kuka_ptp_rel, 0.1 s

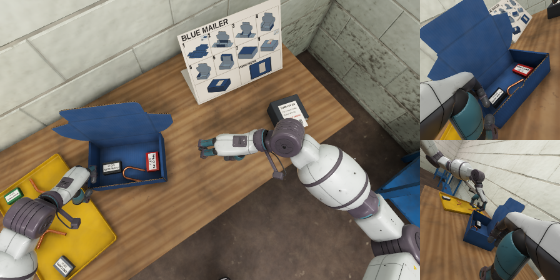R joints 34 58 -6 118 94 -58 -36, 607 -273 173, 18 30 -94, 47 81 35, 59, tips 21 18 153, 30 98 154, 6 98 154. L joints 68 48 -50 112 52 -67 18, 704 157 98, 1 0 -100, -84 55 -1, 8, tips 24 -38 134, 26 -78 135, 9 -54 93. Torso joints 467. Base. Camera 406 -161 978, 30 -13 -94, -41 -91 0

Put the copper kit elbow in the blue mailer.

R: GRIP(59.1)
L: PTP_REL {A1 -0.77, A2 2.02, A3 0.56, A4 0.34, A5 1.66, A6 0.82, A7 -1.72}
L: GRIP(8.0)
